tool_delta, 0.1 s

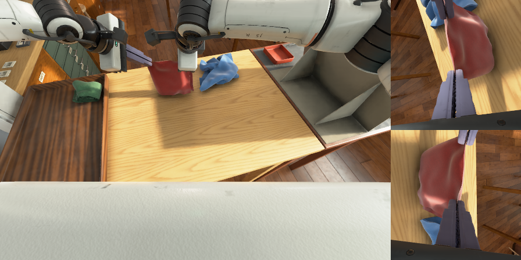R -48 334 473, -19 77 61, 0 -62 79, 2. L -171 335 474, 35 74 57, 0 61 -79, 3. Base. Head 0 60. Camera 505, 0 87 50, 100 0 0

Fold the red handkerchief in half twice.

R503529522497500500498 L485469517503500501497 B500500500
